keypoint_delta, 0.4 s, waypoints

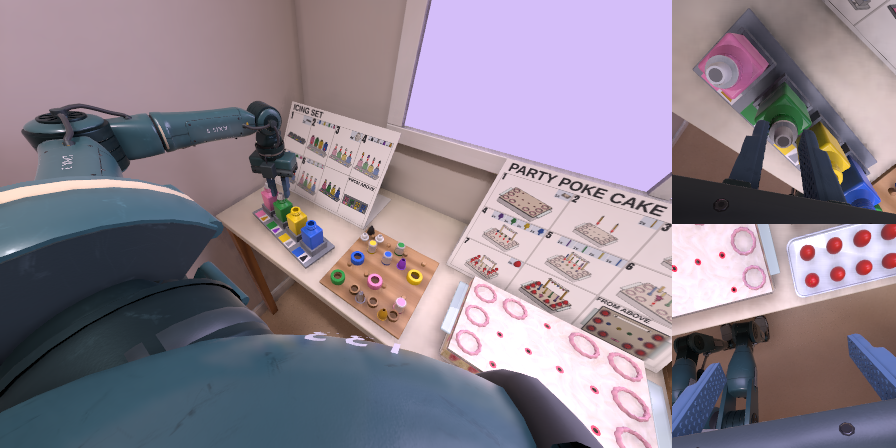R 451 241 -89, 0 100 0, 79 0 -62, 110. L -162 407 520, 0 100 0, 98 0 -21, 28. Base. Head 38 46. Camera 534, 0 72 69, 100 0 0

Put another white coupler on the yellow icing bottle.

L509480498500500499500500501 B500500500 E499500
